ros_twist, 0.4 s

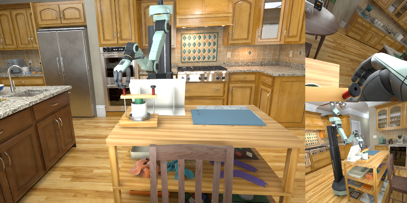R 672 -331 261, -1 -1 -100, 77 -64 0, 40, tips 20 27 148, 30 86 150, 8 87 149, -13 49 76. Base. Camera 1943 -247 496, -96 7 -27, 9 100 -3

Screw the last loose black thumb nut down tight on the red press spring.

twist: {linear: {x: -0.002, y: -0.003, z: 0.000}, angular: {x: -0.01, y: 0.00, z: 1.48}}
gripper: {position: 0.040}
thumb: {thumb_x: 0.000, thumb_y: 0.000, thumb_z: 0.000}
index: {index_x: 0.000, index_y: -0.004, index_z: 0.000}
middle: {middle_x: 0.000, middle_y: 0.000, middle_z: 0.000}
ring: {ring_x: 0.000, ring_y: -0.002, ring_z: 0.002}
cmd_vel: {linear: {x: 0.000, y: 0.000}, angular: {z: 0.000}}
